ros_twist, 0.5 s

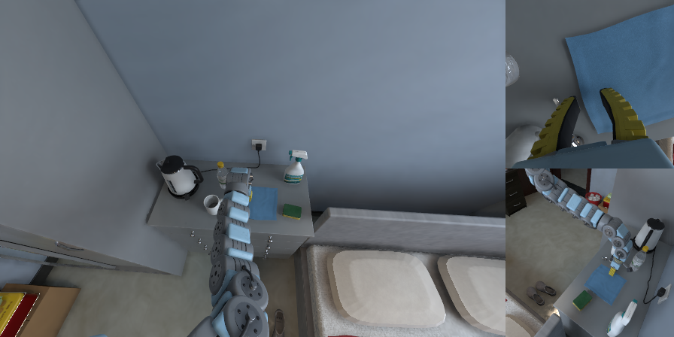R 446 473 845, 0 -1 -100, 79 -61 1, 39. Base. Camera 257 62 1761, 30 50 -81, 86 -51 0

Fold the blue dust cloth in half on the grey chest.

twist: {linear: {x: 0.000, y: 0.000, z: -0.009}, angular: {x: 0.00, y: 0.00, z: 0.00}}
gripper: {position: 0.038}
cmd_vel: {linear: {x: 0.000, y: 0.000}, angular: {z: 0.000}}
